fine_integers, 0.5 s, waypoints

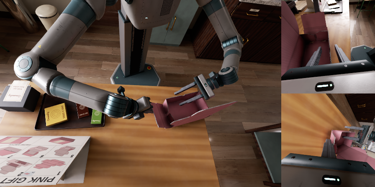R 550 -198 878, 8 66 -75, 9 74 67, 0. L 538 -15 851, -9 -78 -62, -99 11 1, 58. Base. Camera 683 -393 1482, -36 26 -90, 40 91 11
55037,-19767,87790,1767,28916,11023,0,53793,-1509,85124,15723,-17515,7591,5763,0,0,0

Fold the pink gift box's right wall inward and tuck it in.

55038,-19772,87781,1769,28918,11026,0,53784,-1508,85126,15730,-17509,7569,3709,-5,2,4
